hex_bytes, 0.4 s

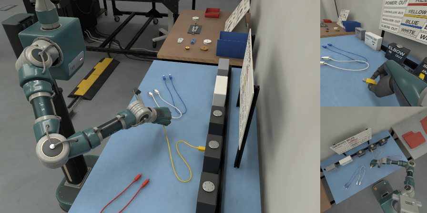R -23 770 866, -10 87 48, 95 -6 29, 1, tips 16 36 124, 16 59 126, 7 45 62, -10 42 56, -22 42 51. Base. Camera 845, -2 63 78, 100 3 0

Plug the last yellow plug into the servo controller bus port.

8208178138017FD801FF581380780A8008008008008008008028147F980080080080DBE1809
